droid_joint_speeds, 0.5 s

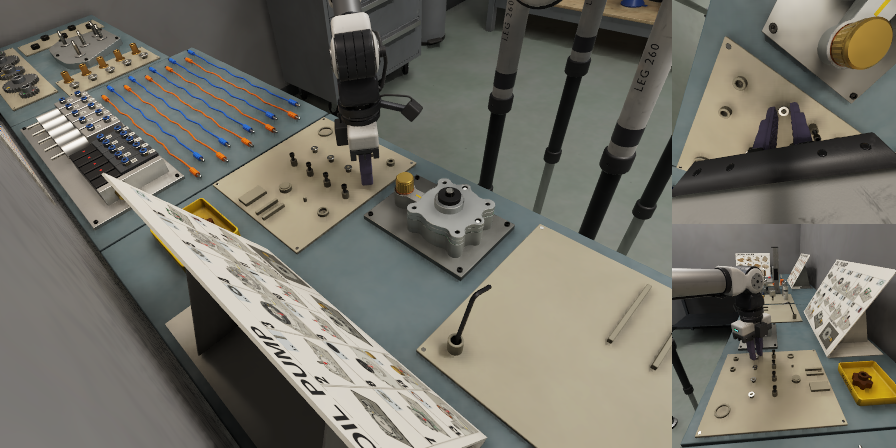R joints 67 93 -97 129 -92 83 -88, 610 -19 19, 0 0 -100, 50 87 0, 19. Torso joints 579. Base. Camera 923 521 527, -28 -65 -71, -85 51 -13

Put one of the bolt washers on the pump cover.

[0.00, 0.00, 0.00, 0.00, 0.00, 0.00, 0.00, 0.90, 0.000, 0.000, 0.000, 0.000]
